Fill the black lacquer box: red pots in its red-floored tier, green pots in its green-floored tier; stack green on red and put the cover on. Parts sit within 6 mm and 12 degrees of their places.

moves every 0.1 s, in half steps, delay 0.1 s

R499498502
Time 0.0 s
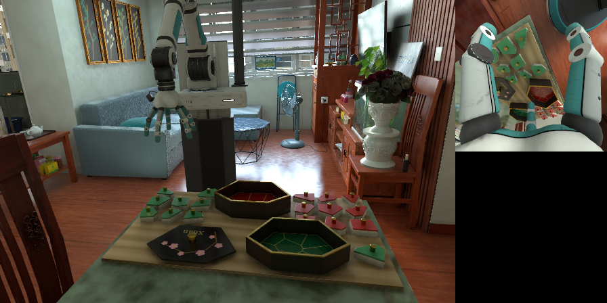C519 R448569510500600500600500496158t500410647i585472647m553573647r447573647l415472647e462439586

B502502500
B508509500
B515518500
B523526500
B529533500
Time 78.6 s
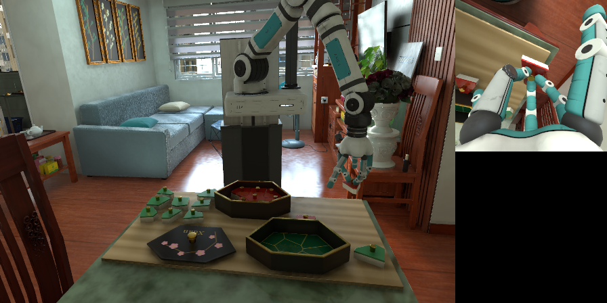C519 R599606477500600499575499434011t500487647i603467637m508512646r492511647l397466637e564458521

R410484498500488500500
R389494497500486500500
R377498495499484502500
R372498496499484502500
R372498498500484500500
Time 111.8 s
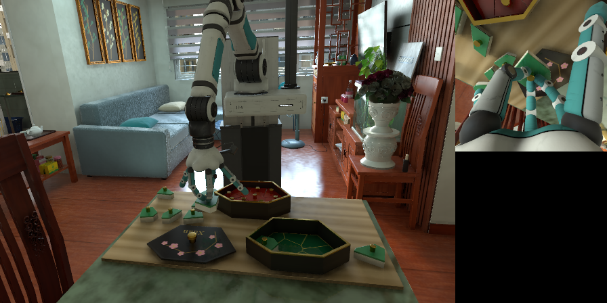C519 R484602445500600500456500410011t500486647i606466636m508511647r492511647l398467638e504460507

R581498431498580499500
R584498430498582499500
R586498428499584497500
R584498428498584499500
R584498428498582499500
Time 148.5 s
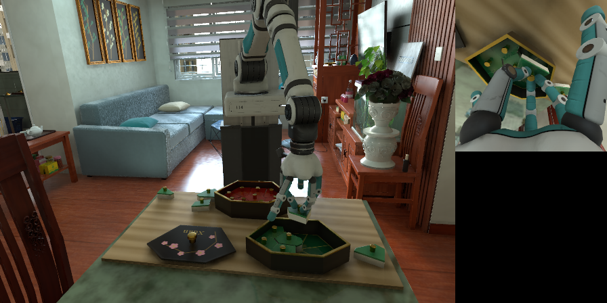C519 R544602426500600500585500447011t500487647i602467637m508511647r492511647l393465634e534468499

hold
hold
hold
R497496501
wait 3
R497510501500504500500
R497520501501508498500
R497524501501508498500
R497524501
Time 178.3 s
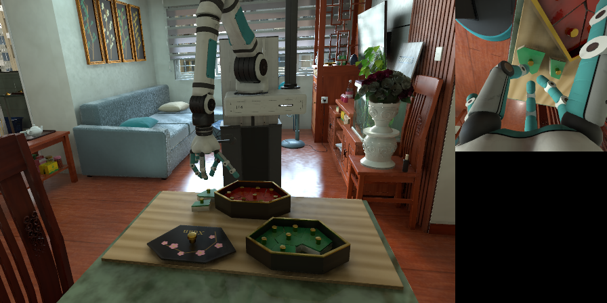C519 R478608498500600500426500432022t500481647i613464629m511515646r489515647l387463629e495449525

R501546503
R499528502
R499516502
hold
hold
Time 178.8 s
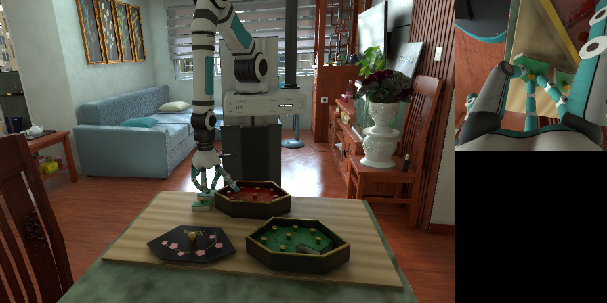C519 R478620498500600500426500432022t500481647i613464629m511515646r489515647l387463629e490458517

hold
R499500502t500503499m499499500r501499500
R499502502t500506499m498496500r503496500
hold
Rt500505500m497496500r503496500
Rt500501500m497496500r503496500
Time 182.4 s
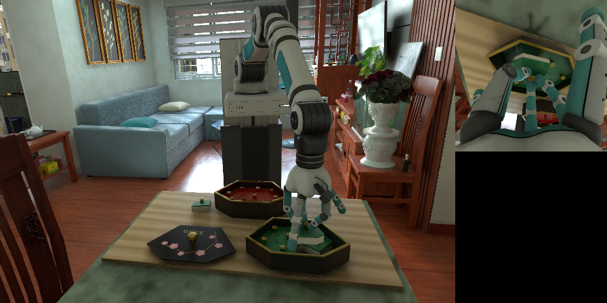C519 R544602403499600501434499575012t500487646i602467638m509511647r492511647l398466637e534485489

R501498498
hold
hold
hold
hold
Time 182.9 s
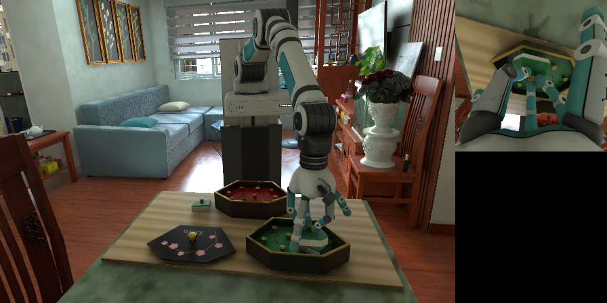C519 R545602402500600500436499577012t500487646i602467638m509511647r492511647l398466637e534487489

hold
hold
R497496503
hold
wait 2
R499508502500502500500
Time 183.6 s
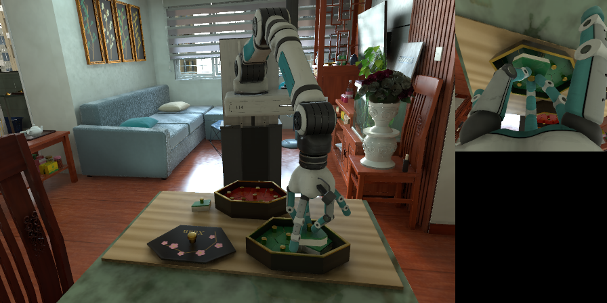C519 R545602402500600500436500577012t500487646i602467638m509511647r492511647l398466637e534486489

R501518503500504500500
R501522503
R499522502498502499500
R498524499t500502499m498498498r502496498l501501501
R499526497
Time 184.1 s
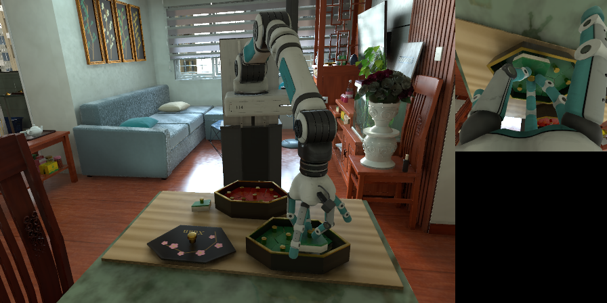C519 R545607402500600500438500578012t500487646i602467638m509511647r492511647l398466637e535489488

R499526497
R498526499
R497524501
R495522502
R496516501
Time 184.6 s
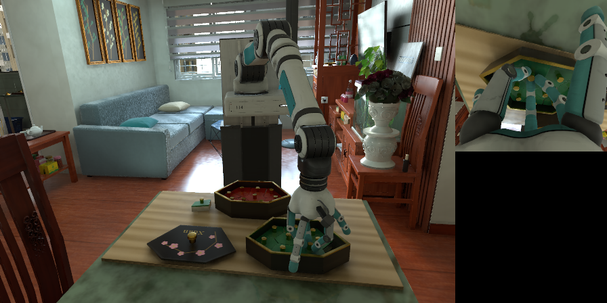C519 R545615401500600500438500579011t500487647i602467638m508511646r492510647l399467638e535496486

R497512503
hold
hold
hold
Rt500502499m500499500r501499499
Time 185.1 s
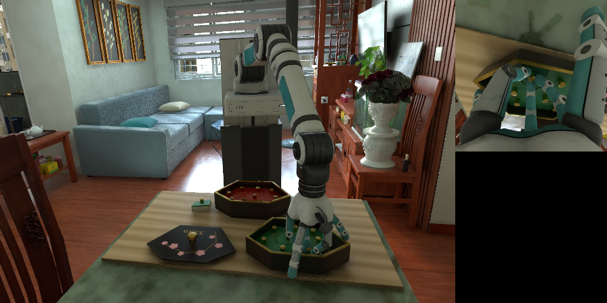C519 R545618401500600500438500579011t500487647i602467638m508511646r492510647l399467638e535498485

R499496502t500501500m500500501r501500500
Rt500499500m500501500r500501500
Rm500501499r499500500
Rt500498500r499501500
Rm501501500
R497494501t500497500m502503500r498502500
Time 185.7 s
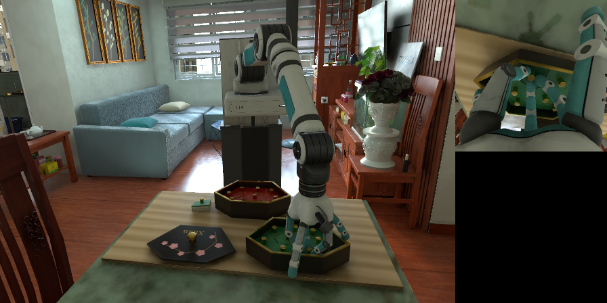C519 R545618401500600500438500579015t500485647i602467638m509512646r491512647l399467638e535497485

R497476501501502498500t500497500i504499497r498503500l496499497
R497454503i507498495l492497494
R489436513500498500500i508497493m500501501l491497493
R479426524500496500500i506498494m500500501l493497494
R462438542500494500500i503499497
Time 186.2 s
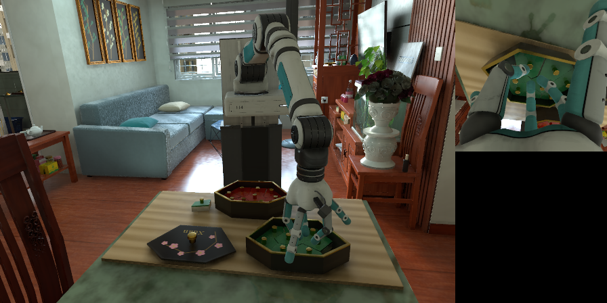C519 R543607403500600500438500578021t500482647i609465633m511515646r489515647l391465633e534490487

R446458559500492500500l497499497
R432478574502490501500
R425490582502490501500
R421498587502488501500i504499496
R420498589500488500500
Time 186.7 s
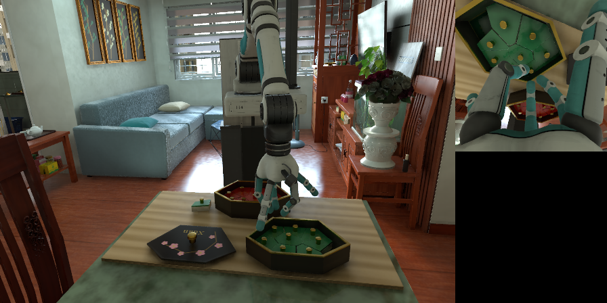C519 R526599421500600500431500573021t500482647i609465633m511515647r489515647l387463629e526470497

R421498587500488500500i503499498
R421498587502488501500
R421500587502488501500i504499496
R423498588502488501500i502499498
R423498588502488501500
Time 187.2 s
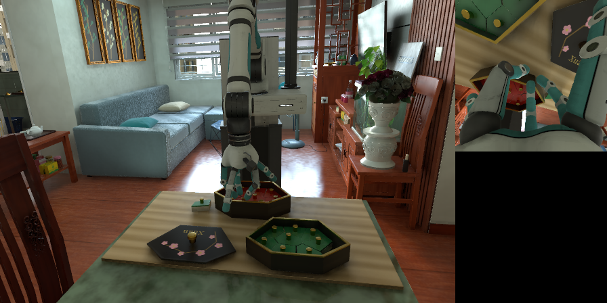C519 R505599445500600500423500564021t500482647i612464630m511515647r489515647l387463629e515458507

R421498587500488500500
R421498587500490500500
R423498588502490501500
R430500579502490501500
R440500568500490500500
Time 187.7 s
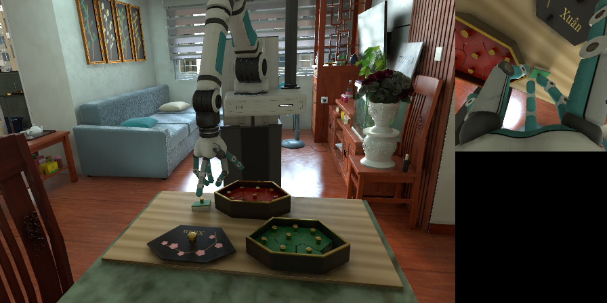C519 R483599469501600500417501555021t500482647i613463629m511515647r489515647l387463629e504451518

R454498552499492502500
R471498534501496503500
R485500518502498501500
R492500510
R496498505
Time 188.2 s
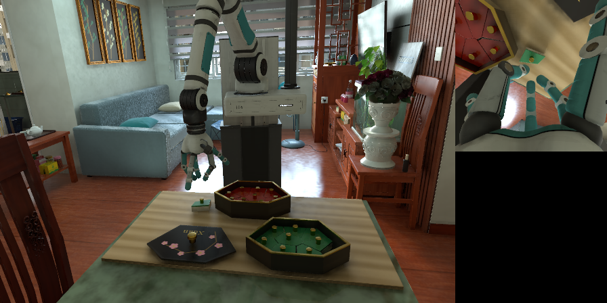C519 R474600479501600500414501551021t500482647i613463629m511515647r489515647l387463629e498449523

R499498504
hold
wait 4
R502498501
hold
hold
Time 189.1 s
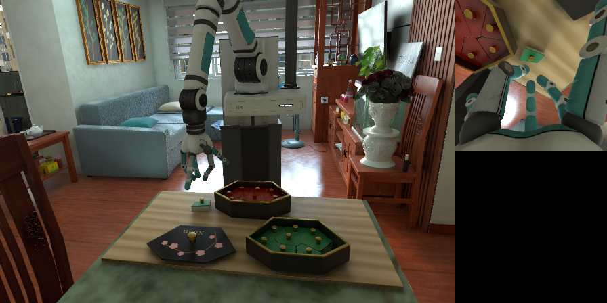C519 R474599479500600500414500551021t500482647i613463629m511515647r489515647l387463629e498448524

hold
R501520503500498500500
R501542503
R501560503
R501568503
R501562503
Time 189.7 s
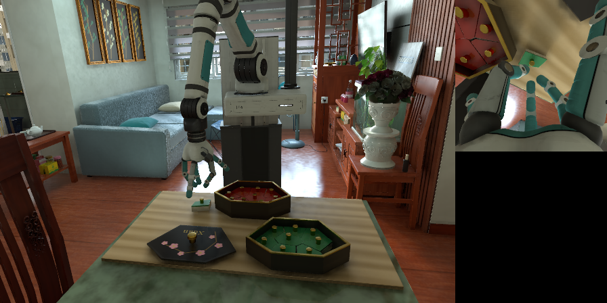C519 R474608480500600501413500550021t500482647i613463629m511515647r489515647l387463629e495454518

R501548503
R499530502
R499514502
R499504502
R501500503500498500500
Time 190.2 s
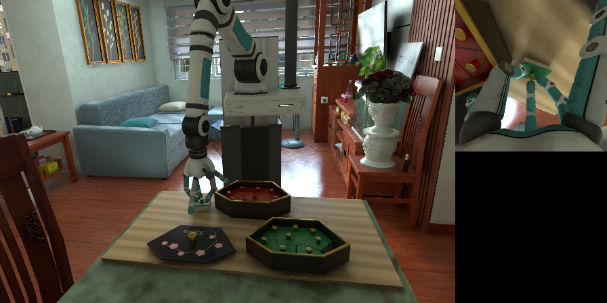C519 R474620480500600500413500550021t500482647i612463629m511515647r489515647l387463629e491462511

hold
hold
R500500500t500502500m499498500r502498500
Rt500506500m497496500r504495500
R499500502m497496500
